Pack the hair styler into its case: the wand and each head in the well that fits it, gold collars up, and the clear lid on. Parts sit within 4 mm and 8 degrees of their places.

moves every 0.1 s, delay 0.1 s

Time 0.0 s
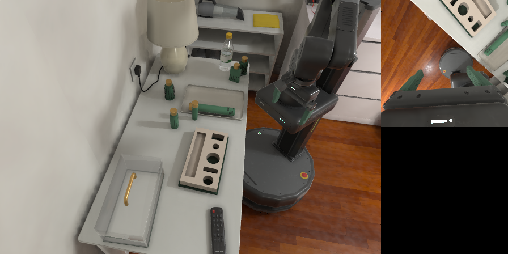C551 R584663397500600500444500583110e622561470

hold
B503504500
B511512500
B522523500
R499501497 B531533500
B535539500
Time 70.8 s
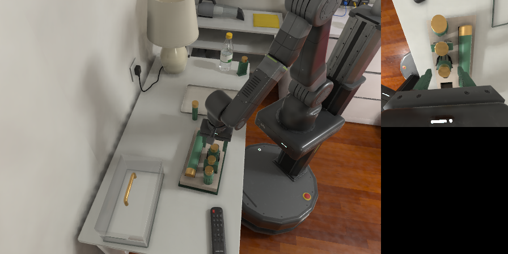C551 R526706392500600500403500525065e577573407

R494476524
R491487533500500500496
R489495538
R489499539501500500491
R490500539
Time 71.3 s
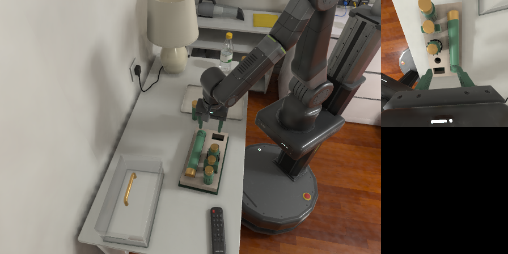C551 R521697408500600500403500525059e582569418

R490500538
R490500539
R490500539500500500496
R490500539
R490499539
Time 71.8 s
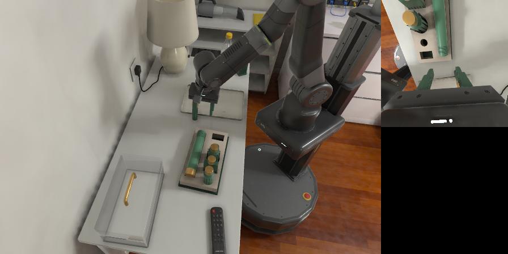C551 R515697430500600500403500525055e577569426

R490499539
R491501538
R492506532
R494509525501500500503
R496510517
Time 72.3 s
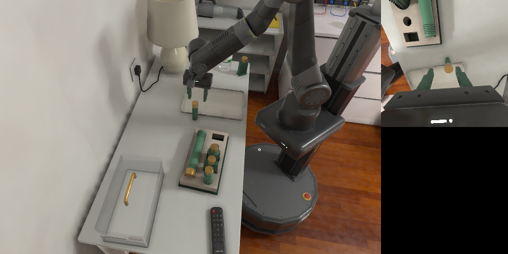C551 R510699450501600500403501525055e571571434

R497508510
R499505504500500501495
hold
hold
R501499500501500500505
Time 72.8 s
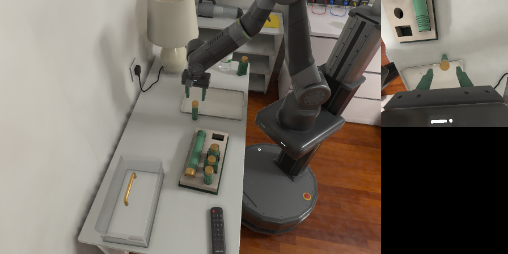C551 R509702454500600500403500525058e567574436

hold
R501499499500500500500
hold
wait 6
R501503499
R501507499500500500503
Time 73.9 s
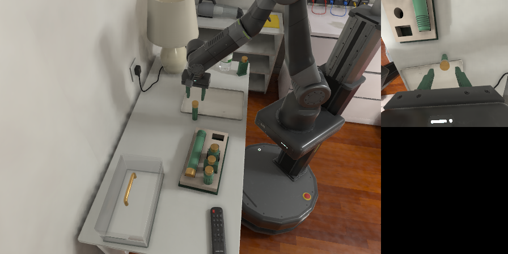C551 R509702453500600501403500525053e567573436

R501511500
R500514500500500500496
R500517500
R500518500500500501491
R501519500
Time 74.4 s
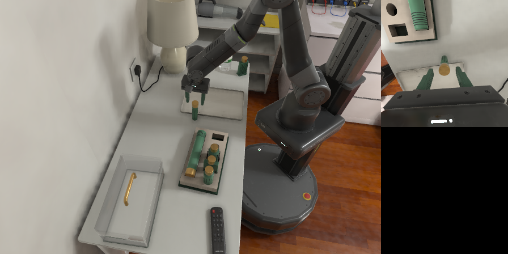C551 R508710453500600501403500525056e562576436

R501519499500500500494
R501517499
R501513500
R502509500
R502507500
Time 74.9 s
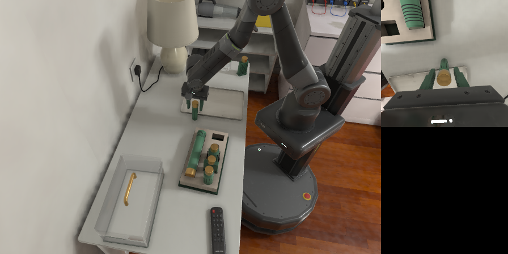C551 R508719453500600501403500525046e554581436

hold
hold
hold
R501499500500500500460
R501499500500500500460
R501500500500500500460
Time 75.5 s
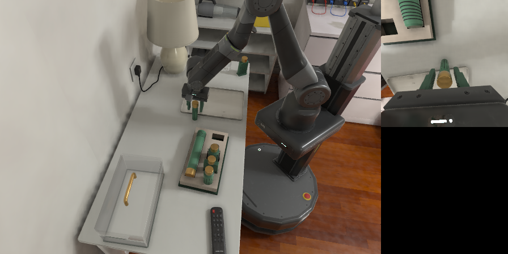C551 R508720454500600500403500525046e553582436

R501499499500500500460
hold
hold
R501500500
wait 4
R501499500
R501498500
R501496500
R501496500
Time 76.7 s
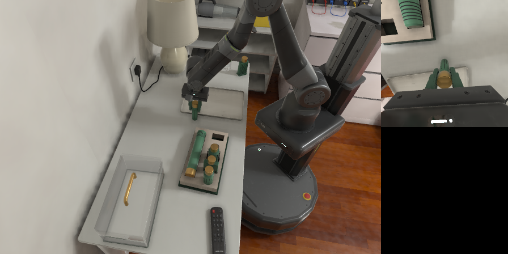C551 R508720454501600500403500525028e553582436

R501496499
R501497499
R501497500
hold
hold
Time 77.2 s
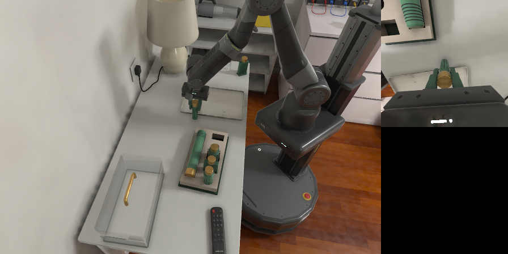C551 R508719454501600500403500525028e554581436

R501499499
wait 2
R501494500
R501489500
R501484500
R501480500
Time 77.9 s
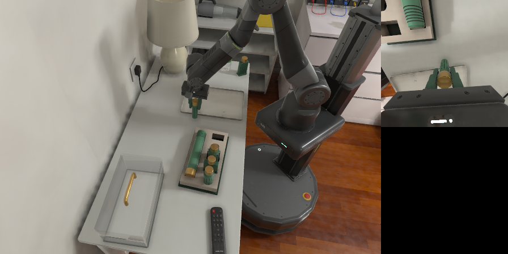C551 R508716454500600500403500525028e556580436

R502476499
R502475497
R504476492
R507479487
R510486482
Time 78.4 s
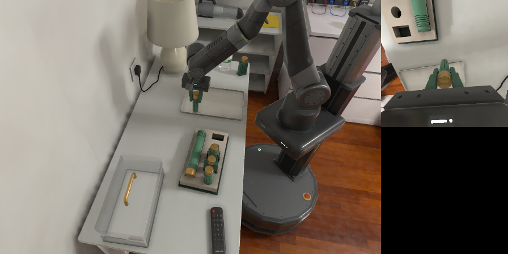C551 R509704452500600500403500525028e566574435

R511493478
R511497477
R510498476
R511499476
R512499476
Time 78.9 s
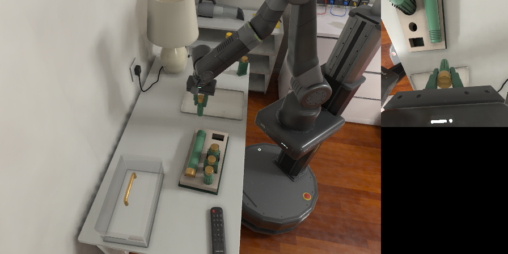C551 R514700440500600501403500525028e573571430

R512499476
R511499476
R512500476
R512500476
R511499476
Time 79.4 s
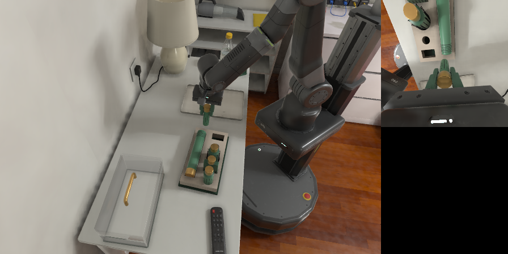C551 R520700427500600501403500525028e578569425

R512499476
R512500477
R512501477
R511505478
R510509480
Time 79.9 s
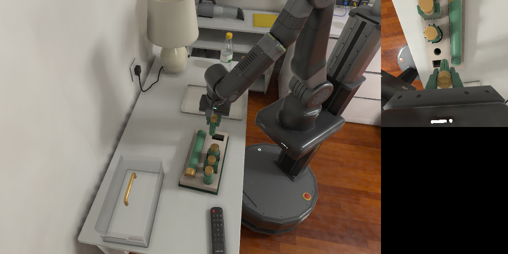C551 R526700414500600501403500525028e582568420

R507513486
R505514491
R504512495
R503508497
R502504499
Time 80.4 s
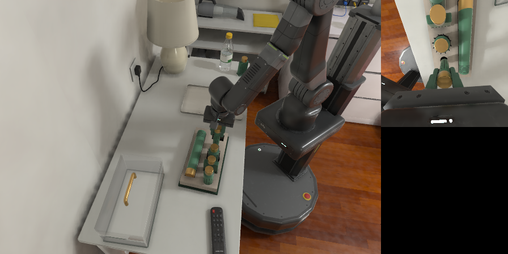C551 R530707407500600501403500525028e579570415

hold
R500499500
R500499500
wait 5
R500501501
R500503500
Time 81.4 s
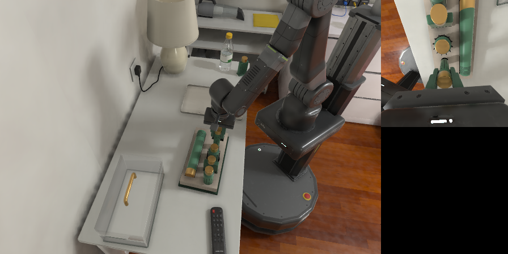C551 R530708406500600501403500525028e578571414

R500505500
R500505500
R501505500
R501504500
R500504500
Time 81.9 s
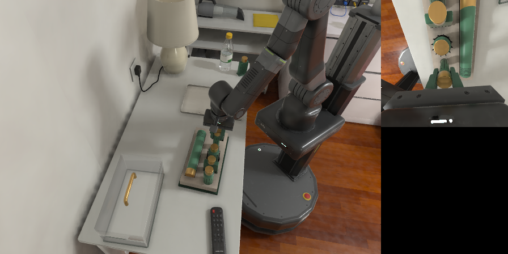C551 R530711406501600501403500525028e575572413

R500505500
R501505500
R501505500
R501505500
R501505500
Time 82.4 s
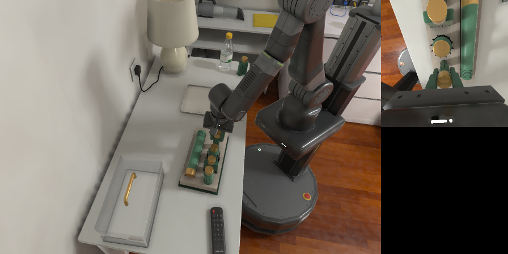C551 R530714406500600501403500525028e573574411

R501505500
R501505500
R500505501
R500504501
R501504500
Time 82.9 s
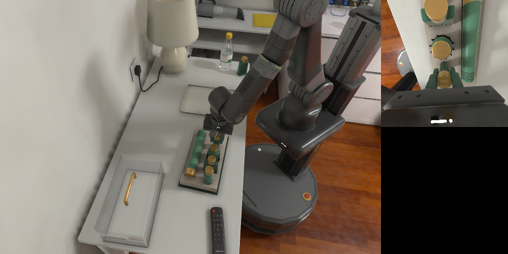C551 R529717406500600501403500525028e570575410

R501505500
R501499500
hold
hold
hold
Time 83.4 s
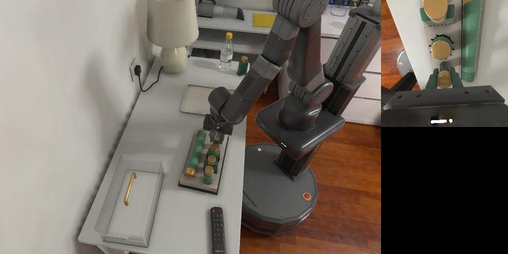C551 R529717406500600501403500525028e570576410

hold
hold
R501500500500500500516
hold
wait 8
R500492500
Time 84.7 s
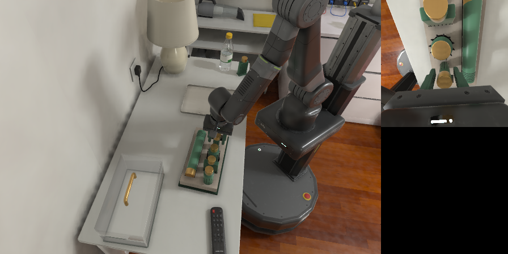C551 R530718406501600501403500525044e570576410

R500483500500500501504
R501473500
R502466502500501500503
R503463508500504500500
R506465516500508500504
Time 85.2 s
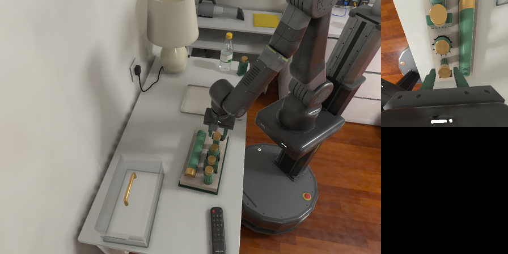C551 R530707406500600501403500525044e579570415

R510477523500513500500
R511490528500517500500
R511497530500518499500
R512499531500518499500
R512500531501518500506
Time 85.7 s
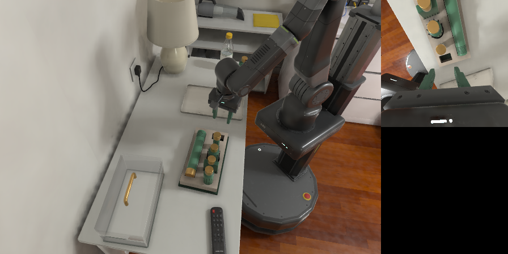C551 R534696419500600500413500549048e591565425

R512501531501518500504
R511501531500518500500
R511500531500518500500
R512500531501518500500
R512499531501517500500
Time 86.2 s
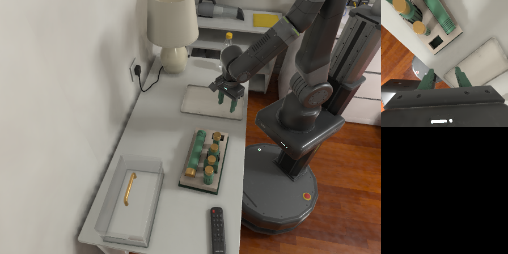C551 R541696436500600500435501576052e595564431

R512499531501517500500
R511499531501518500503
R511500530500518500500
R511500530500518500505
R511499530501518500500
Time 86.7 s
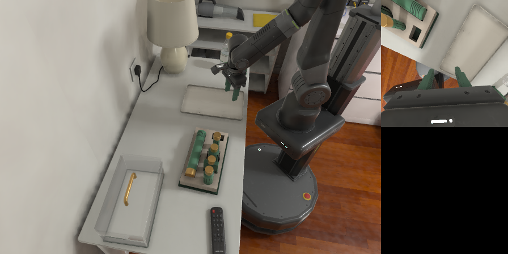C551 R547696454500600500464500593052e598563436

R511499530501518499506
R511499531501518499500
R511499531501517500500
R511499530501517500500
R510500530500518500500
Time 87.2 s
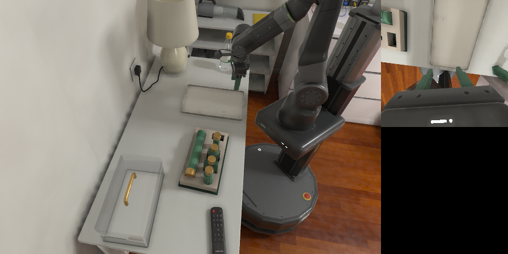C551 R553696471500600500498500600058e599563441

R510500530500518500500
R511500530501518500504
R511499530501518500500
R511499530501518499505
R512500530501518499500
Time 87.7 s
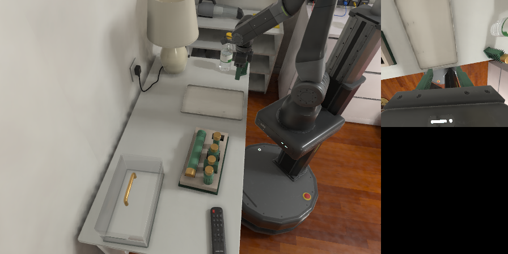C551 R559696488500600499532501595058e597564447

R511500529501517500500
R511500529500517500500
R511499530500518500500
R512499531501518500500
R512500530501518499504
